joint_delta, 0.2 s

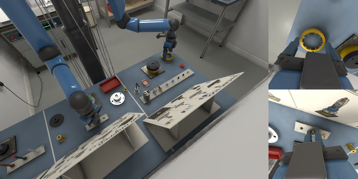R joints -4 14 76 0 -90 -25, 519 -185 29, -1 0 -100, 49 -87 0, 16. L joints 45 5 89 0 -94 -24, 352 492 38, 0 0 -100, 37 -93 0, 94. Torso joints 820. Base. Camera 862 -121 680, -50 28 -82, 56 83 -5

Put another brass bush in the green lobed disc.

R500500501500499500484 B500500500
